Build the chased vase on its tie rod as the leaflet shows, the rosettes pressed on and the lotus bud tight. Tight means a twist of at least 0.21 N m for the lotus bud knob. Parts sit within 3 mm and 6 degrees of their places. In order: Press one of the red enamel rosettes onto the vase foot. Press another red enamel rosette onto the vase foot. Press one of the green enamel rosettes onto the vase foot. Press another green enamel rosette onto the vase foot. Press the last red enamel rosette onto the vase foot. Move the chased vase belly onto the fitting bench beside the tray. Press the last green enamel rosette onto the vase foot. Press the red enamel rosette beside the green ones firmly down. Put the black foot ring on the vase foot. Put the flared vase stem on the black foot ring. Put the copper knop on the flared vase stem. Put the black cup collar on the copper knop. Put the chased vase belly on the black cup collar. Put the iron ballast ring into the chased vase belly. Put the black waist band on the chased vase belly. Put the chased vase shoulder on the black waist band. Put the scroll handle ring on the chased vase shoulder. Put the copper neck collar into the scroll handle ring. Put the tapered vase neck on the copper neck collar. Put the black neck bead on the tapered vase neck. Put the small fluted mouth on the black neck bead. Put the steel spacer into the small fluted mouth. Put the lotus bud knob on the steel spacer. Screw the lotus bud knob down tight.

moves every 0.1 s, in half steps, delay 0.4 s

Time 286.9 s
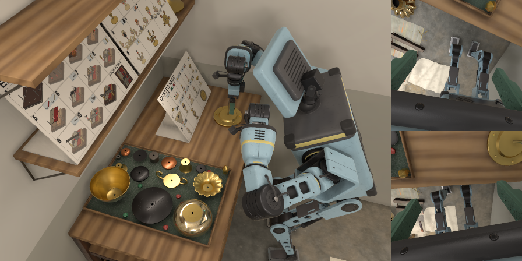C547 R540747522500600500514500599110e562723590 L554745450501600500513500599110e550710376

hold
B500502500
B499507500
B497514500
B495520500
B494526500
B494530500
B493532500
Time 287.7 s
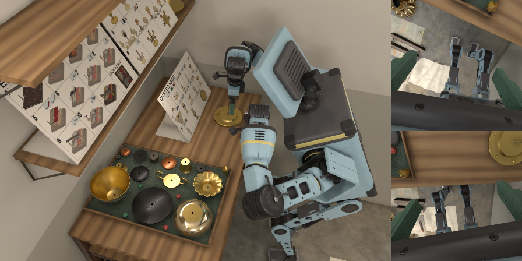C547 R540747520500600500514500599110e562723587 L554745448501600500513500599110e550710373

B493533500
B493533500
B493532500
B494529501
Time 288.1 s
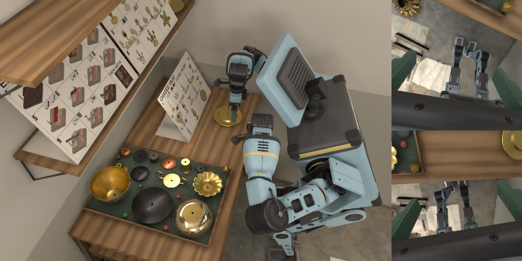C547 R541747506500600500514500599110e563723574 L555745434501600500513500599110e551710360

B495524501
B496519500
B497513499
hold
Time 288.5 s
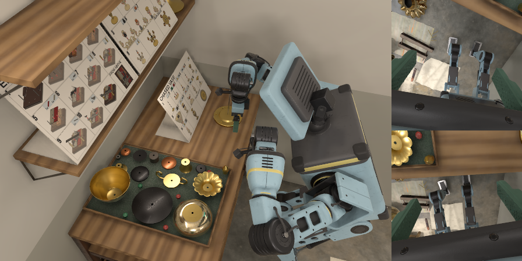C547 R542747492500600500514500599110e564723560 L556745420501600500513500599110e552710346

B504505498
B513511493
B522519488
B527523485
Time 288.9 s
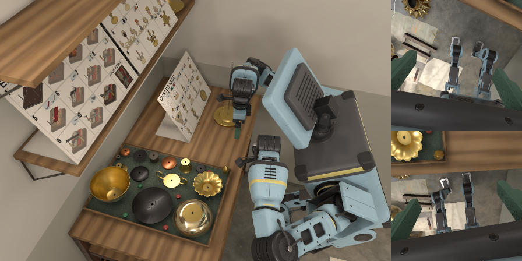C547 R543747486500600500514500599110e565722554 L557745414501600500513500599110e552710340

B525523486
B517516490
B507507495
hold
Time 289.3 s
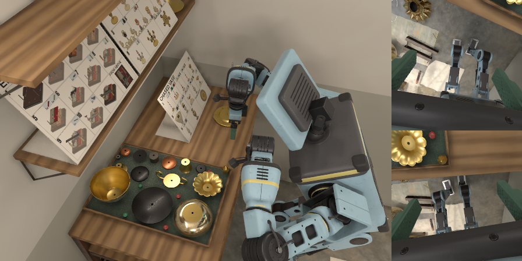C547 R535747483500600500517500599110e559723550 L547745411501600500516500599110e540710337

B500500500
hold
B502502499
B504503498
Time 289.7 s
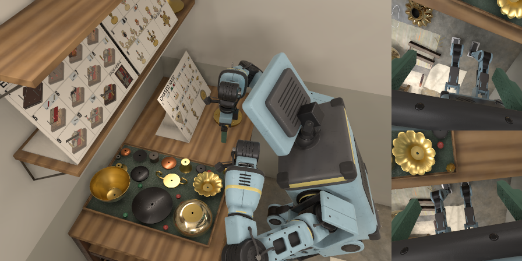C547 R531747482500600500519500598110e556723548 L541745409501600500518500598110e533710335

B505504498
B504504498
B505504497
B505505496
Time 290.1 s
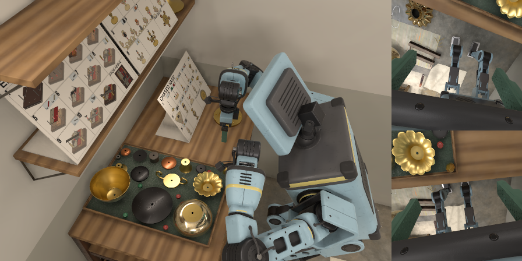C547 R530747482500600500519500598110e556723548 L540745409501600500518500598110e532710335

B506506496
B506506497
B507506497
B507506496
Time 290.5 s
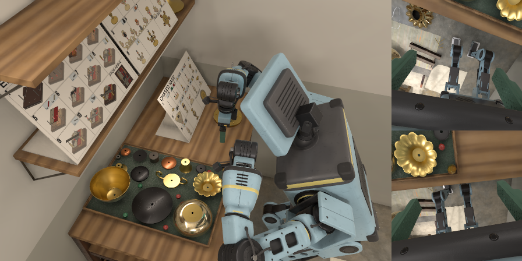C547 R528747481500600500520500598110e554722547 L537745408501600500519500598110e529710335

B508507495
B508507495
B508507496
B508507496
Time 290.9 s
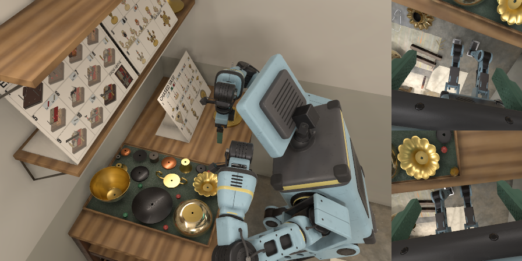C547 R525747480500600500521500598110e552723546 L534745407501600500520500598110e524710334

B508507495
B508507495
B507507496
B507507496
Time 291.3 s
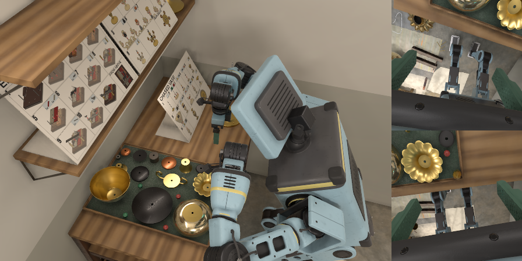C547 R522747479500600500522500598110e550723544 L529745406501600500521500598110e519710333

B508507495
B508507495
B507506496
B506506497
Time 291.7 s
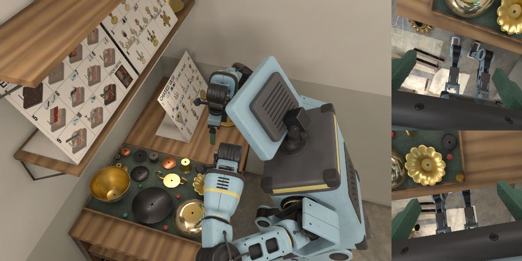C547 R519747478500600500524500597110e547723543 L525745405501600500523500597110e513710332

B506506497
B506505497
B505504497
B505504497
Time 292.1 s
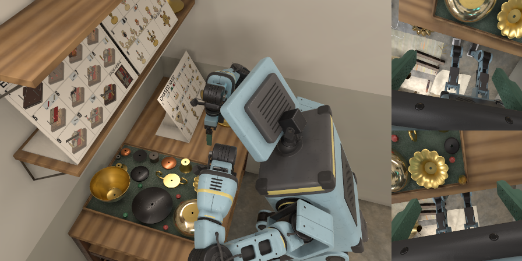C547 R515747477500600500525500597110e545723542 L521745404501600500524500597110e509710331

B504504497
B504504498
B503503498
B502502499
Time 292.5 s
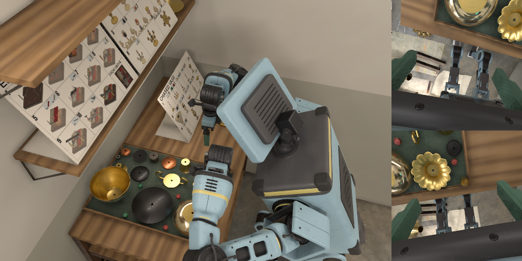C547 R513747477500600500526500597110e543723541 L518745404501600500525500597110e505710331

hold
B501500500
hold
hold
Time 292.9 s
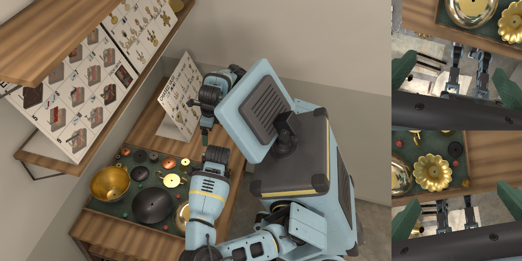C547 R512747476500600500526500596110e542723540 L516745403501600500525500597110e503710330

hold
hold
hold
hold
hold
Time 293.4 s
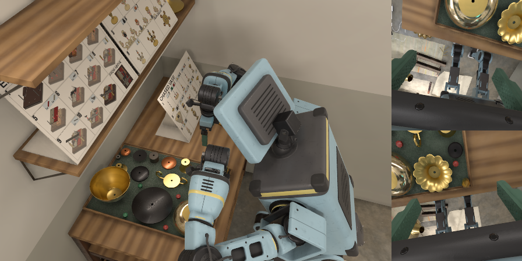C547 R512747477500600500526500596110e542723540 L516745403501600500525500597110e502710330

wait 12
R499502511501500504500
R500506524504502507500e521492521
R499508538504502510500e538482534
R498510552505504514500e551480543
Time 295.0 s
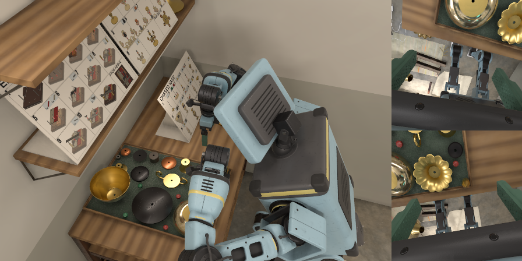C547 R512747476500600500526500596110e542723540 L516745403501600500525500597110e502710330

R497514564507504520500e562482549
R495516571509504522500e570482550
R497514572509504522500
R498516574509504522500
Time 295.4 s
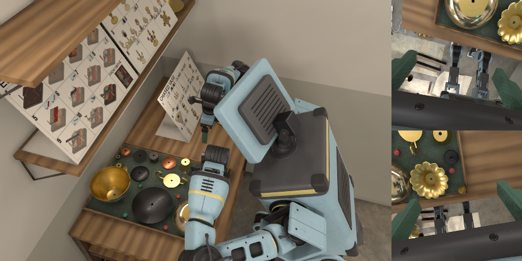C547 R511748483494600502528500596110e547721545 L516745403501600500525500597110e502710330

R498516574509506522500
R497516575509506522500e567522540
R497514572509504522500
R498514574509504522500
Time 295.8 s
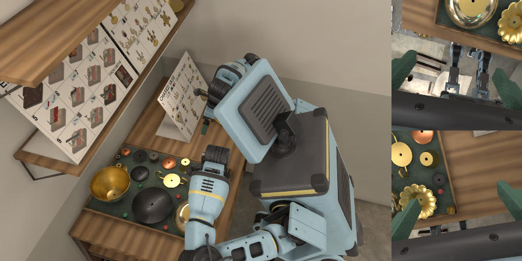C547 R511752500476597509531499595110e564720558 L516745403501600500525500597110e502711330

R498514574509504522500
R498514574507504523500
R498514571507506523500
R498514574510506523500
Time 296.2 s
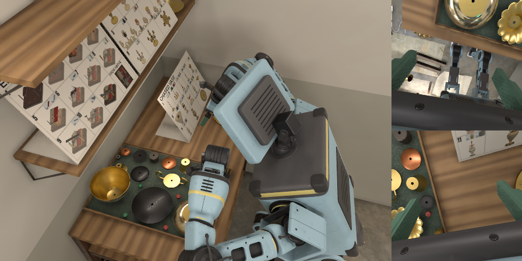C547 R510755514463591515534498594110e575724564 L516745403501600500525500597110e502711330

R500512572510504523500
R500510572509504522500
R499510565507504520500
R498510555506504516500
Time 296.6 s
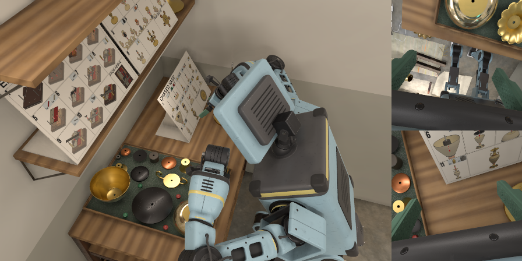C547 R509758532447581523539499592110e594733570 L516745403501600500525500597110e502711330

R500508540505504512500
R500504527502502509500
R499502514
hold
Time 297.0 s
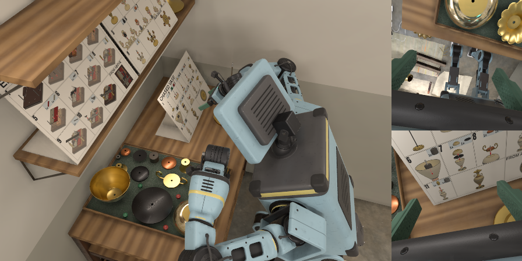C547 R509761546436571529541500591110e608737571 L516745403501600500525500597110e502711330

hold
hold
R497500505500504500500
R496502514500510500500
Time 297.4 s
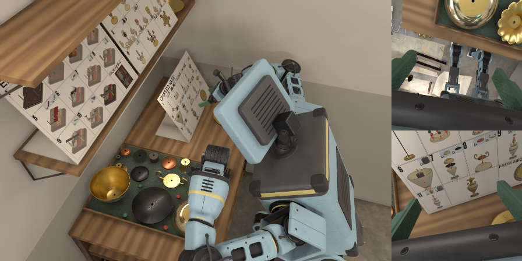C547 R509761550434569530542501591110e611738571 L516745403501600500525500597110e502711330

R494504524500514500500
R492506531499518498500
R491506538499522498500
R490508543499524498500
R489508545499526498500
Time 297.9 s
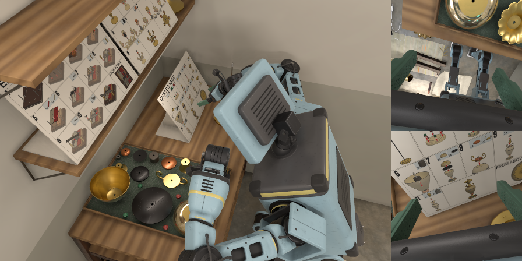C547 R508762553436568534548500588110e610738571 L516745403501600500525500597110e502711330

R491508545499526496500
R490506543499526496500
R490506543499526498500
R492506539500524500500e477492499
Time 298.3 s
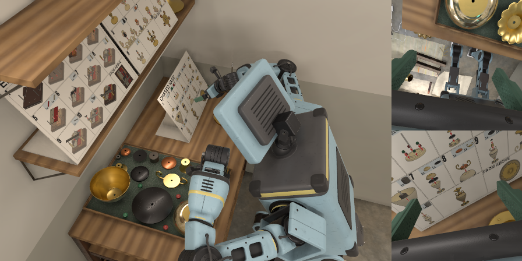C547 R506763562444570544562501578110e605738571 L516745403501600500525500597110e502711330

R492506534499520498500
R494504524499514498500
R498506515500508500500
R498500507500504500500
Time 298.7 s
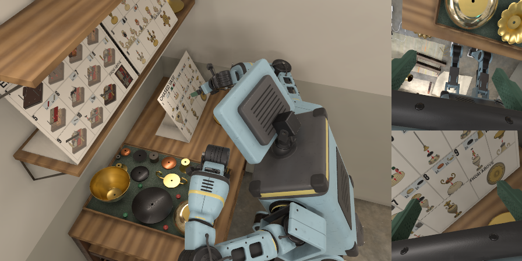C547 R504765571454571553576500565110e600738571 L516745403501600500525500597110e502710330

R500500503500502500500
hold
R500500500
R499498498
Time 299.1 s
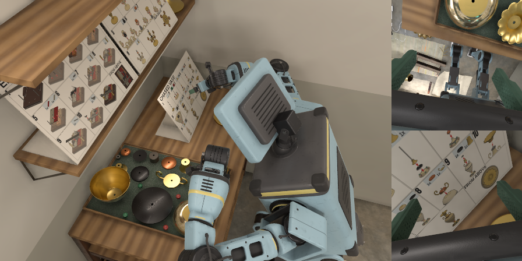C547 R503765575459572556581500559110e597737571 L516745403501600500525500597110e502710330

R497498487498500501500
R493496474494502502496
R490494455490504504500
R487494442487506506500
R483494429484506509497
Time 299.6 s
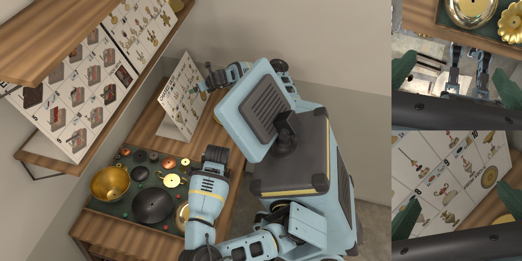C547 R503765574459572556581501559110e597737571 L516745403501600500525500597110e502710330

R484494424481506509494
R485494423481506509500e462490493
R486496427481508509497
R487498431481512509500
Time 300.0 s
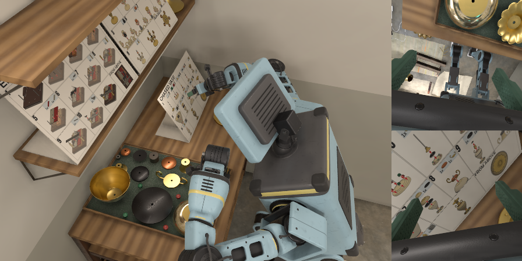C547 R500764562457575550583510555103e591737570 L516745403501600500525500597110e502710330

R489500435481516509500
R490504440481518509500
R489504443481520509496
R489506443481522509500
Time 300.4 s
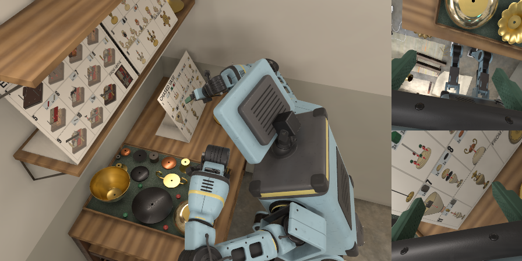C547 R497763548455578543585522548097e584735569 L516745403501600500525500597110e502711330

R491508444481522509500
R492508446481522509500e466496485
R492508448480522507495
R492508448481520509500
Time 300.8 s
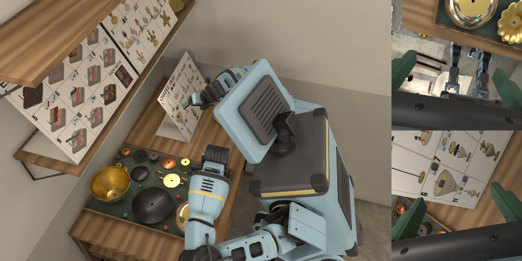C547 R495764533456581538589535529093e573735565 L516745403501600500525500597110e502711330

R492510448483520507500
R492506451481522509500
R492508451481522509495
R492510451481522509500
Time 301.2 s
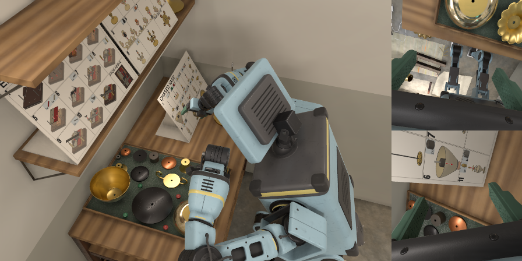C547 R493765523457584533590542511088e567735562 L516745403501600500525500597110e502710330

R492510451481522509500
R492510451481522509500
R492512451481522509496
R492510451481522509500
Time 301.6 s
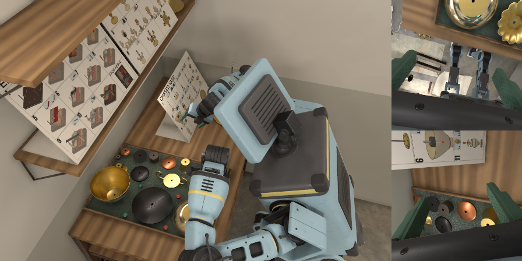C547 R492767510456585528586549487083e558737557 L516745403501600500525500597110e502710330

R492510451481520509500
R490510453481520509500
R490510453481522506495e473506476
R492512451483524505500e472492474
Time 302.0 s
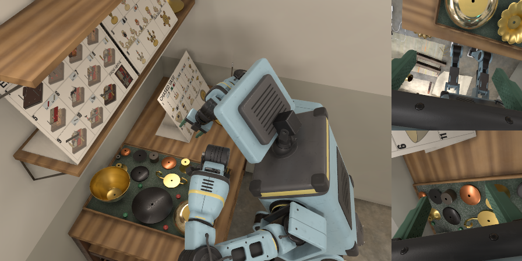C547 R490770500455586523579550466079e551740552 L516745403501600500525500597110e502710330

R493512453484524503497e472486474
R493510453484526503500
R492508454484526503497e472494468
R492510454483524502500
